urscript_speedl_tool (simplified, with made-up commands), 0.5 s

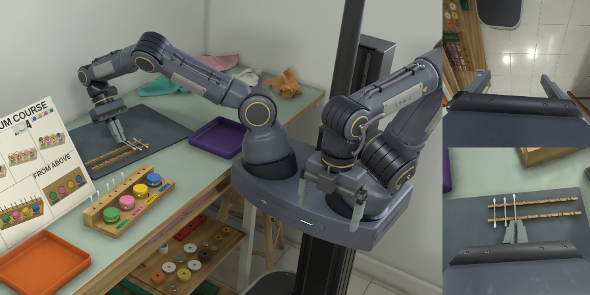R -276 940 1573, 43 80 -42, -69 0 -72, 4. L 258 713 933, 0 100 0, 79 0 -61, 110. Base. Camera 977, 3 52 85, 100 -5 0

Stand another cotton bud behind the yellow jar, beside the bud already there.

right: speedl(in_tool([0.116, 0.033, -0.064, -0.01, -0.35, -0.02]), a=5)
right: rq_move(255)
left: speedl(in_tool([0.000, 0.000, 0.000, 0.00, 0.00, 0.00]), a=5)
left: rq_move(0)
set_base([0.000, 0.000, 0.000])
